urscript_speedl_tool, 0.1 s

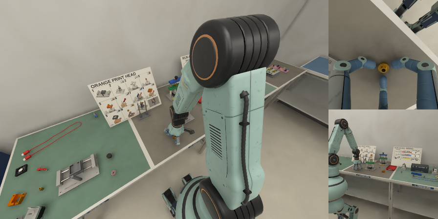R 70 645 340, 0 100 0, -77 1 -63, 38, tips 0 -27 132, 24 14 132, -24 14 133. Base. Head -31 48. Camera 652, 0 74 67, 100 0 0

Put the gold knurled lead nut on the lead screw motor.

speedl(in_tool([0.001, 0.000, 0.037, 0.00, 0.00, 0.00]), a=5)
rq_move(201)
set_thumb([0.000, 0.025, 0.000])
set_index([-0.020, -0.011, 0.000])
set_middle([0.021, -0.015, -0.001])
set_base([0.000, 0.000, 0.00])
set_head([0.00, 0.00])
